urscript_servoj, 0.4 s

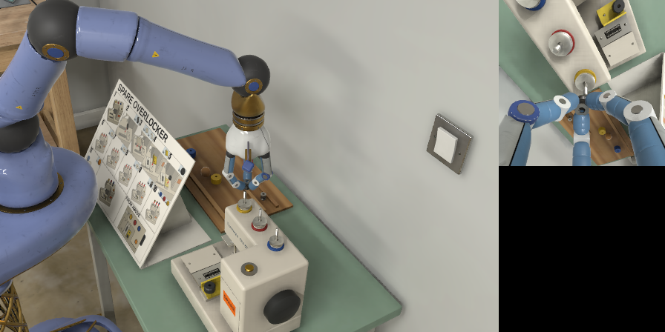R joints 86 34 50 93 -25 64 -137, 374 -369 285, 5 2 -100, -28 96 1, 10, tips 0 -12 146, 11 7 146, -12 6 146. Torso joints 572. Base. Camera -288 -1024 1037, 57 56 -61, 72 -69 4
servoj([1.5058, 0.5941, 0.8691, 1.6245, -0.4391, 1.1196, -2.3953])
rq_move(237)
set_thumb([0.000, -0.012, 0.146])
set_index([0.011, 0.007, 0.146])
set_middle([-0.012, 0.006, 0.146])
set_torso([0.572])
set_base([0.000, 0.000, 0.0000])

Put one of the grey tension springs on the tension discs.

servoj([1.5013, 0.5951, 0.8615, 1.6353, -0.4489, 1.1075, -2.3890])
rq_move(255)
set_thumb([0.000, -0.008, 0.144])
set_index([0.006, 0.003, 0.143])
set_middle([-0.007, 0.003, 0.144])
set_base([0.000, 0.000, -0.0001])
